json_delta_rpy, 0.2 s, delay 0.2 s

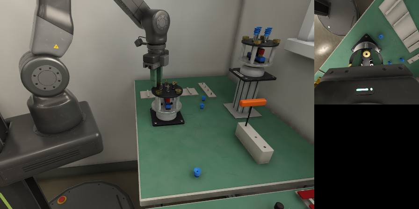R 431 -12 965, 0 0 -100, 87 49 0, 28. Base. Camera 119 -612 1259, 40 76 -51, 88 -47 -1

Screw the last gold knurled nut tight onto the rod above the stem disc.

{"arm": {"position": {"x": 0.2, "y": 0.1, "z": 0.7}, "rotation": {"roll": -0.1, "pitch": 0.2, "yaw": 3.9}, "grip": 0.00}}
